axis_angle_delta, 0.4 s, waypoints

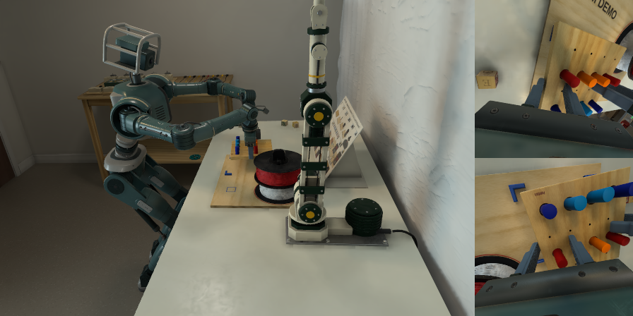R 547 -189 100, -1 22 -98, 0 98 22, 57. L 544 -44 100, 1 -39 -92, 0 -92 39, 38. Base. Camera 579 -1661 786, -6 90 -44, 100 3 -6

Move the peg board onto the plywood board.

right position: -0.1 1.0 0.3; rotation: 0.97 -0.08 0.25 1.9; gripper: 5.5
left position: -0.3 -1.0 0.4; rotation: -0.96 -0.11 -0.25 2.0; gripper: 3.5
base: 0.0 0.1 -0.6
